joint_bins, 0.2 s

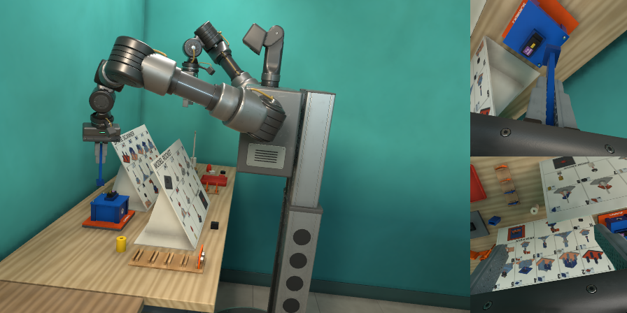R joints 136 27 -87 128 -81 46 -165, 354 -157 413, 0 0 -100, 0 100 0, 110. L joints 111 21 -111 93 -63 17 101, 583 130 225, 10 -19 -98, 89 46 0, 7. Torso joints 721. Base. Camera 120 1257 546, 2 -97 -23, -99 -4 10

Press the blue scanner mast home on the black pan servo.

128 128 128 128 128 128 128 255 129 127 127 129 130 133 104 0 128 128 128 128
